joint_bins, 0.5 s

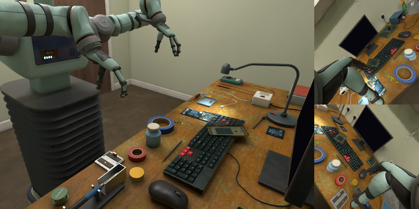R joints 100 53 -73 126 94 -101 119, 457 -52 245, -1 0 -100, 99 16 -1, 81, tips 13 -6 105, 18 87 105, 3 87 105. L joints 52 98 -18 136 109 -93 88, 421 287 303, 0 0 -100, -100 0 0, 81, tips 13 10 103, 18 -89 104, 3 -90 105. Torso joints 205. Camera 873 -407 456, -52 74 -43, 81 59 4

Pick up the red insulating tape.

80 94 120 78 57 177 64 255 128 128 128 128 128 128 128 128 128 128 128 128 128 128 128 128 255 128 128 128 128 128 128 128 128 128 128
